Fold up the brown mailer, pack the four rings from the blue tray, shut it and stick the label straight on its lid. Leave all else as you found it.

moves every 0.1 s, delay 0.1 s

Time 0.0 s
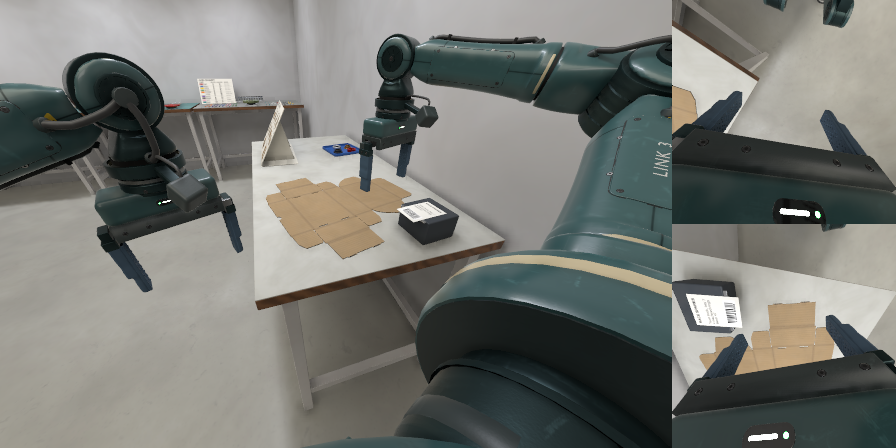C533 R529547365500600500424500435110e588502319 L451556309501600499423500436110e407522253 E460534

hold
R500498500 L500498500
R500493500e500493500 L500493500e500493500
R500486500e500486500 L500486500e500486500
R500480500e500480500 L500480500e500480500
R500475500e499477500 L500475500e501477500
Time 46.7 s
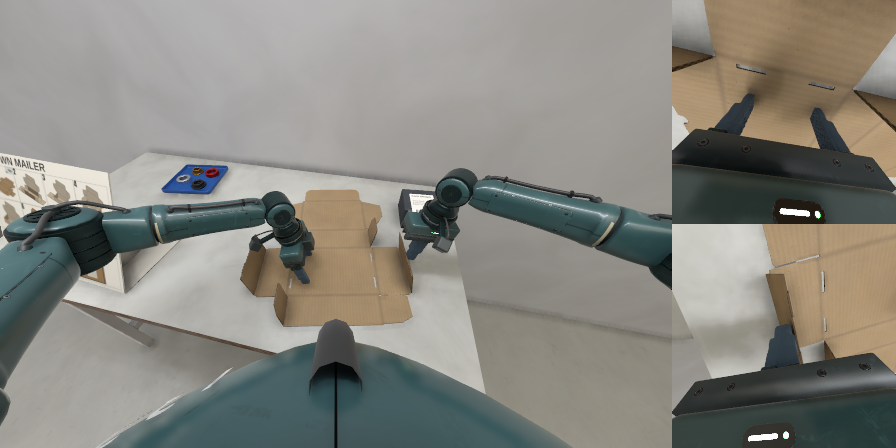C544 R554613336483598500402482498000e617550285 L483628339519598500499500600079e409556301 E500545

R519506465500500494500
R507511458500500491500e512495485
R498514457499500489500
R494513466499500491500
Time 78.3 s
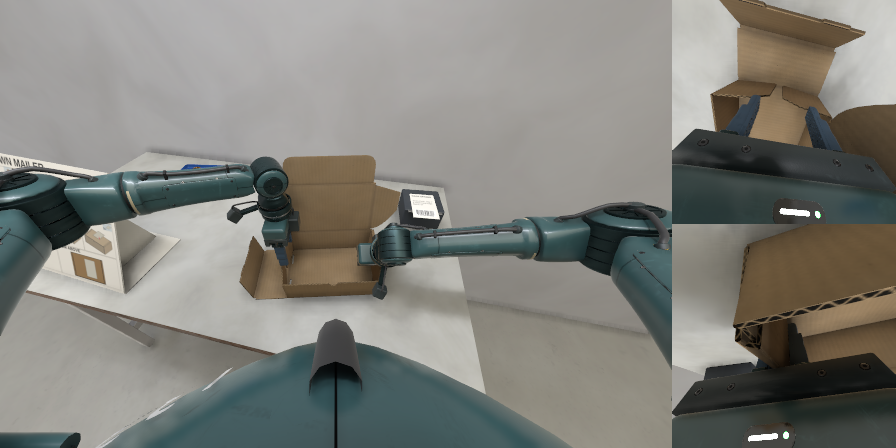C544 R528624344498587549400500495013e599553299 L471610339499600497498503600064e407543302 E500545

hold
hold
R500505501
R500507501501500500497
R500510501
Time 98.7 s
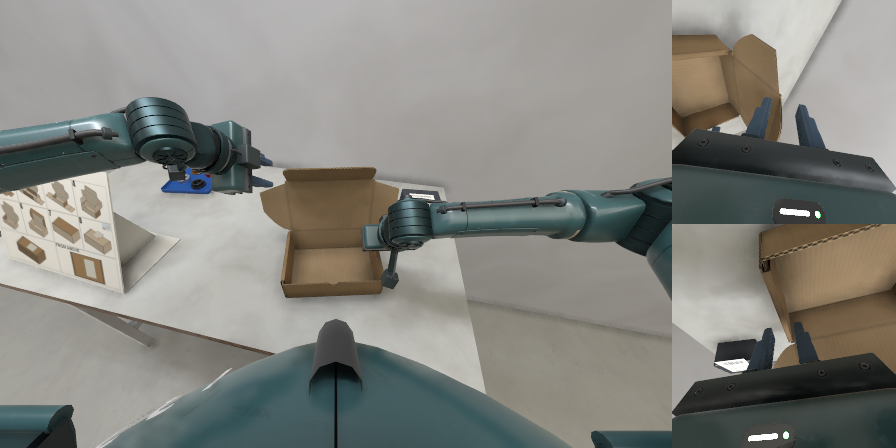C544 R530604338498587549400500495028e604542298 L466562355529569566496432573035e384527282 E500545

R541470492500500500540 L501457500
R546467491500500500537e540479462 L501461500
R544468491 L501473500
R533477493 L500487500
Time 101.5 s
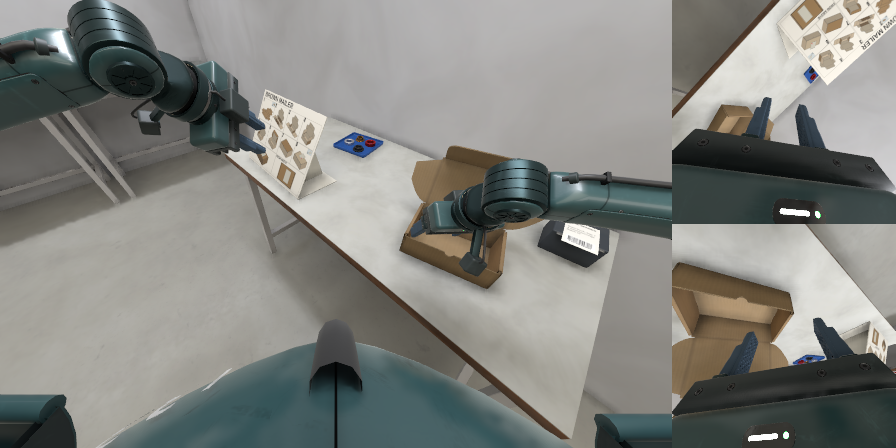C544 R555585333498587550400500495078e626533276 L467543355530569566496432573035e386520283 E500545

hold
hold
hold
B502500503
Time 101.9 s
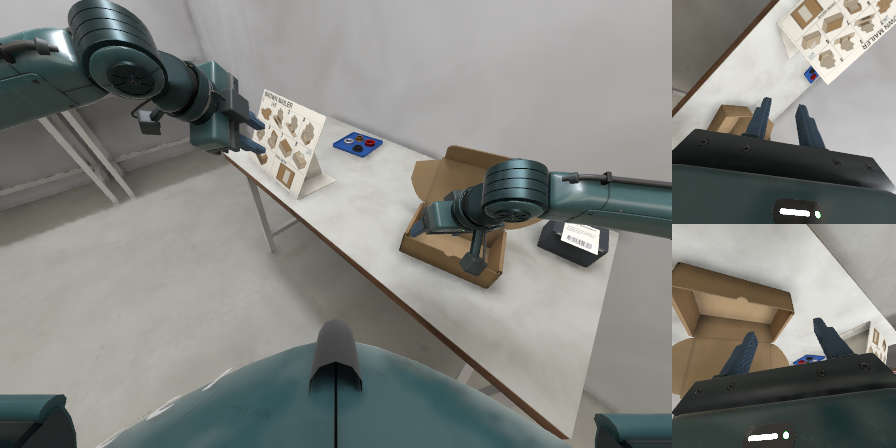C544 R555585333498587550400500495078e626533276 L467543355529569566496432573035e386520283 E500545

B508499510
B517499522
B527499535
B536499547
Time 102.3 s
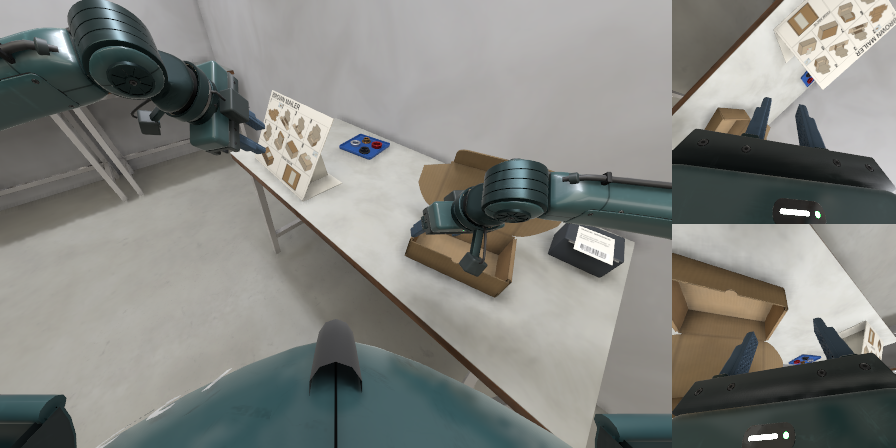C544 R555585333498587550400500495078e626533273 L467543355529569566496432573035e386520283 E500545

B543498557
B549498565
B555499571
B559499576
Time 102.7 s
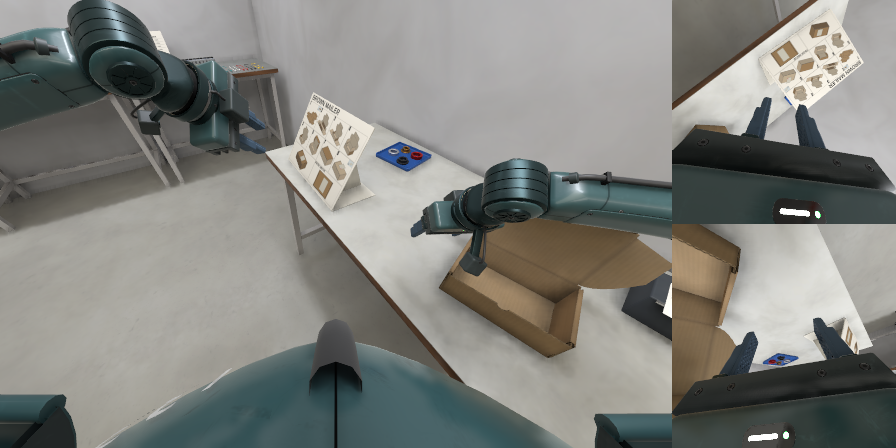C544 R555585333498587550400500495078e626533270 L466543355529569566496432573035e387520283 E500545

B561500580
B562500582
B562500581
B560499578
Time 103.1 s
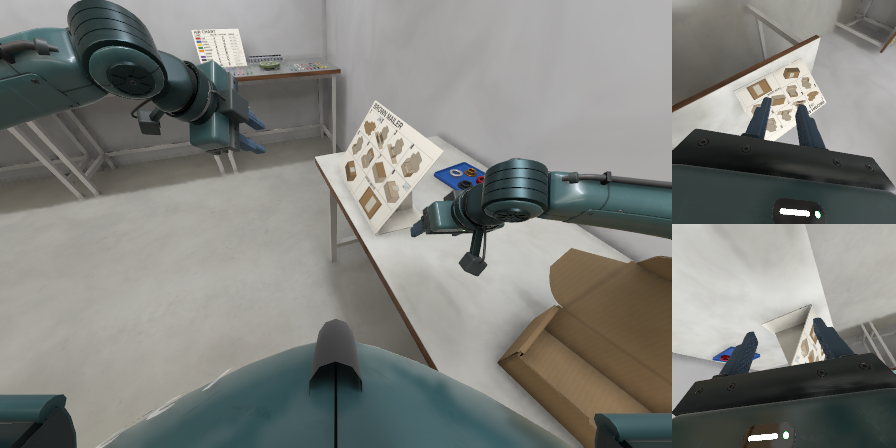C544 R555585333498587550400500495078e627533269 L467543355529569566496432573035e387520283 E500545

B556499574
B551499568
B545499560
B538499550
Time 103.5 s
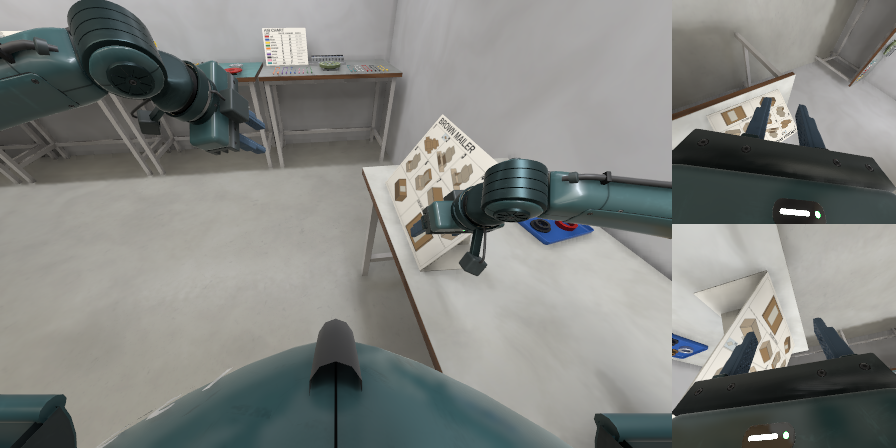C544 R555585333498587549400500495078e626533271 L467544355530569566496432573035e387520282 E500545

B530499540
B521499528
B512499516
hold
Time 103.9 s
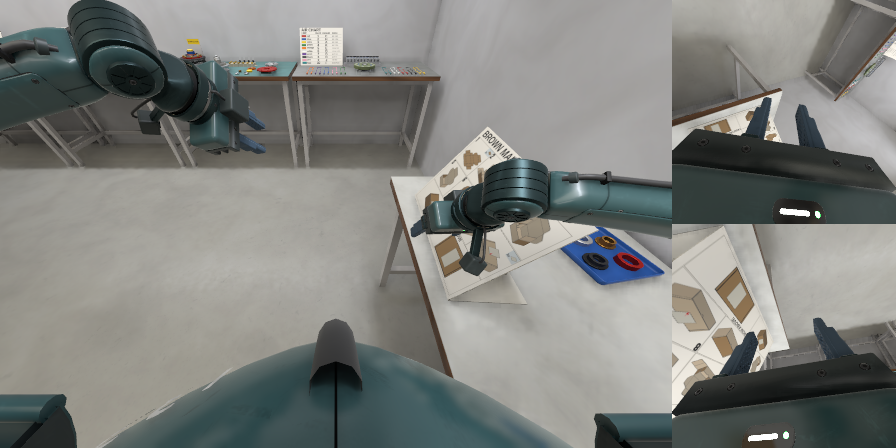C544 R555585333498587549400500495078e626533274 L467544355530569566496432573035e386520282 E500545

hold
hold
hold
hold
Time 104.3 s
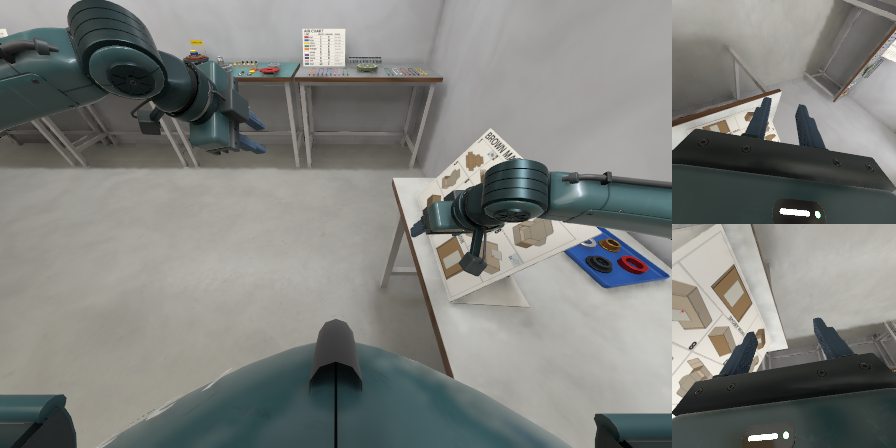C544 R555585333498587550400500495078e625533276 L467543355529569566496432573035e386520283 E500545

hold
hold
R508495501500501500500
R518488503499503500500
R532477505499506500500
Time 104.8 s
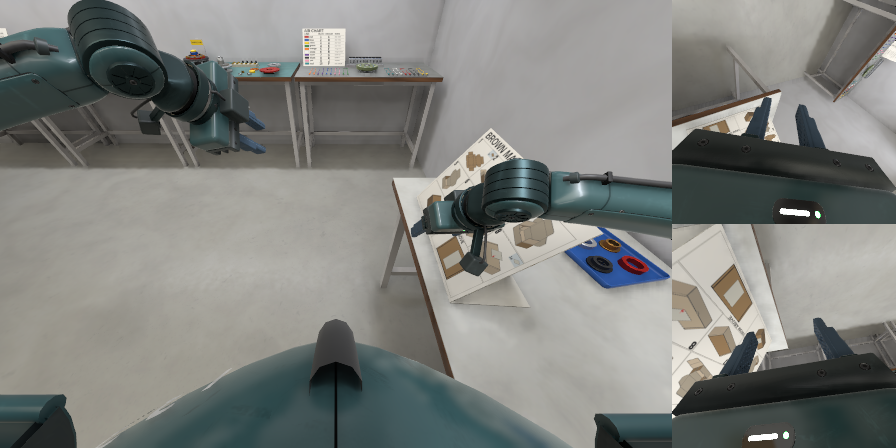C544 R556585333498587550400500496078e626533275 L467543355529569566496432573035e386520282 E500545

R543469507499508501500
R551464507498509501500
R554462508498509501500
R555461508498509500500
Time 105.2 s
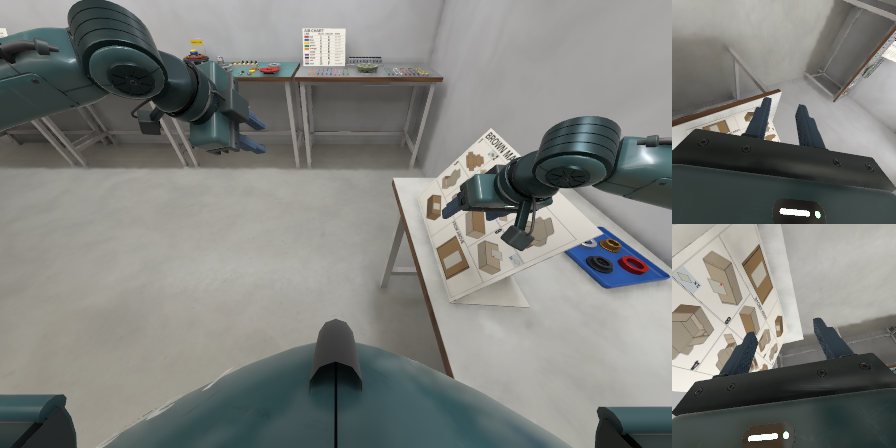C544 R573573336502588548400499506078e631531264 L467543355530569566496432573035e386520283 E500545

R555461508498510500500
R555463508498510500500
R555466508498510500500
R555480508498510500500
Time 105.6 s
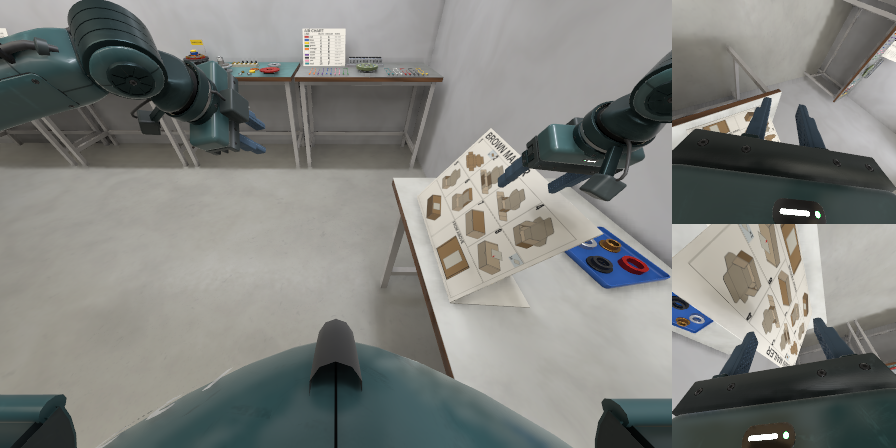C544 R596557339507589545402498519078e634529256 L467543355530569566496432573035e386520283 E500545

R555496508498510500500e502499491
R555516509498510500500
R556529509499510500500
R556538509499509500500
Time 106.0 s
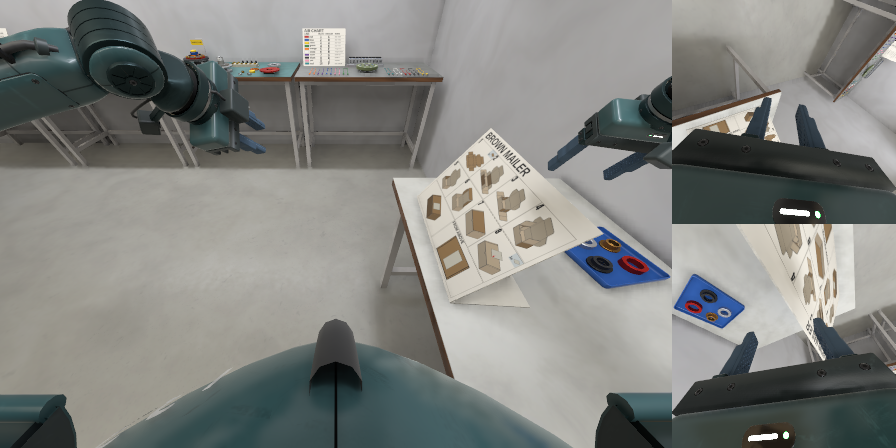C544 R618554342512591541405498533078e635529253 L467543355530569566496432573035e386520283 E500545

R556539509499509500500
R555539510498510500500
R555539510498510500500
R555539511498510500500
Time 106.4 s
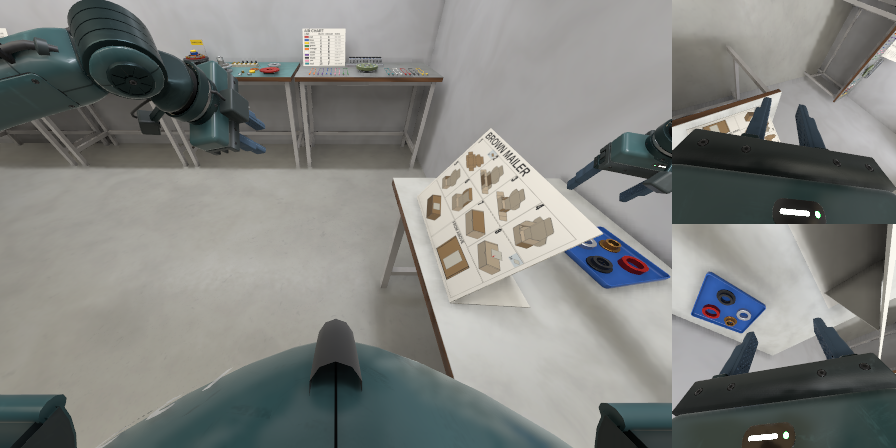C544 R642570346517592536411499545078e635532252 L467543355529569566496432573035e386520283 E500545

R555540511499510500500
R552541508499509500500e493504523 Le500500500
R549542501499509500500
R544544491499510500500
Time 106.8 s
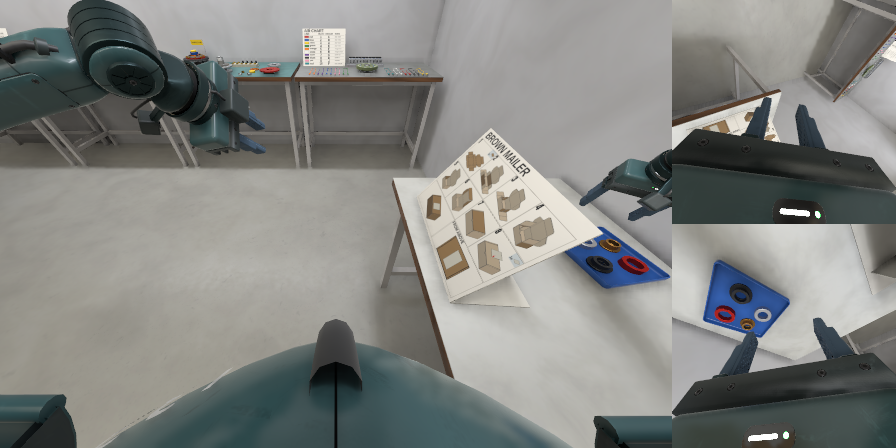C544 R664586350520593531418499557078e633534260 L467543355529569566496432573035e386520283 E500545

R537549482498510500500
R531547478498508500500
R525540479499507500500
R517527485500505500500
